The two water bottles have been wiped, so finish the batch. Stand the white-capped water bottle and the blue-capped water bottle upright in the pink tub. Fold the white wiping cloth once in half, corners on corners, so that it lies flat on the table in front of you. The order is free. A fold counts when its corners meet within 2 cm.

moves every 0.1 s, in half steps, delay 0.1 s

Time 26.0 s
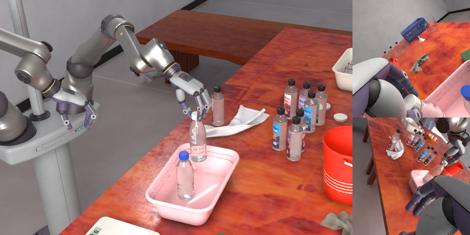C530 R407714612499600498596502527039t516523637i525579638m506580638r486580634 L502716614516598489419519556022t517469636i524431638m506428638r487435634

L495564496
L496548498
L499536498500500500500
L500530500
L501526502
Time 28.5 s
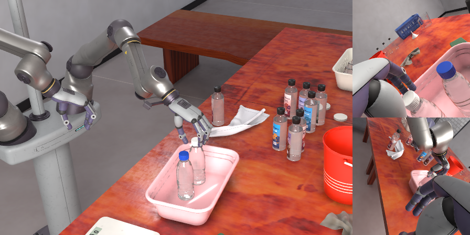C530 R407714612499600498596502527039t516523637i525579638m506580638r486580634 L500738612516598489420519557052t516483637i526414637m505413638r485414634

Lr500499500
hold
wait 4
R507502510502498499500 L498476501499500498500
R516504518502496496500 L498452504
R526508528504494495500 L498436511499502498500
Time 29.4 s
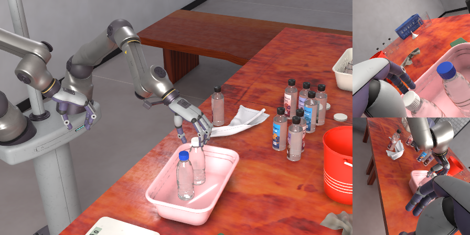C530 R407714612499600499596501527039t516523637i525579638m506580638r486580634 L500736612516598488420520557060t516487637i526411637m505410638r485410634

R537514537504492495500 L504434522499502496500t500498500i500502500m500502500r500502500
R554520550501490494500 L519444546500506497500t500495500m500501500
R567526557500492493500t500501500m500499500r500499500 L529464566503510498500t500497500m500502500r500502500
R575530561499494496500 L536476578506512498500t500496500i500502501r500503500
R575530561499494496500i500499500 L534480579506514498500t501489499i499507500m500504499r500504500
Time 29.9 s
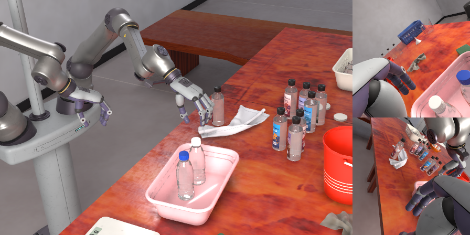C530 R420719624504600500594496534039t516523637i525579638m506579638r486580634 L504721622518598488423522560055t516484637i526412637m505412638r485411634

R576530563498492494500 L538482581506514498500t500498500i500503500m500504500
R575530561498494494500t500501500m500499500r500499500 L538482581506514498500t500493500i500505500r500504500
R575532561500494493500 L538484581506514498500t500502500i500501500r500502500
R576532563500492493500 L536482583506514498500t500498500i500502500r500503500
R577532560498494494500 L535484581506512498500t500490498i500506499m500504499
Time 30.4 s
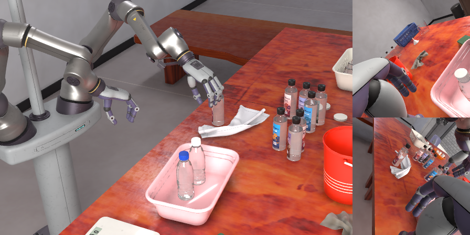C530 R441727641508600499591493540037t516525637i525578638m505578638r486579634 L514716644519598490433520571043t517476636i525418638m506416638r485417634

R577532560498496494500 L536486578506512498500t500499500i500502500m500504500r500503500
R577534557500496493500 L533490575504514499500t500497500i500503500m500502500
R578536554501498492500 L532492573503514498500t500505502i500499501m500501501
R577540550501500492500 L530498570502514499500t500503501m500501500
R580542548500502490500 L527500567503516500500r500501500
